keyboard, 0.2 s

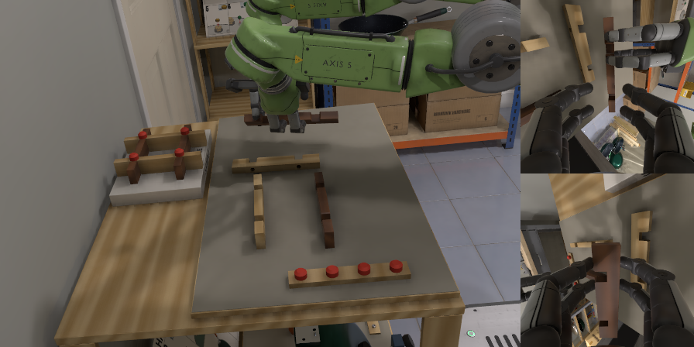R -38 470 969, -9 75 -66, 9 66 74, 29, tips 18 -23 145, 18 22 146, -18 22 146, -18 -23 146. L 16 422 891, 18 71 68, 18 -71 69, 40, tips 18 28 146, 18 -28 147, -18 -28 147, -18 28 147. Base. Camera 606, -6 53 85, 99 11 0

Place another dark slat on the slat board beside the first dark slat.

R> d2 r2 s5 k2 e5 x15
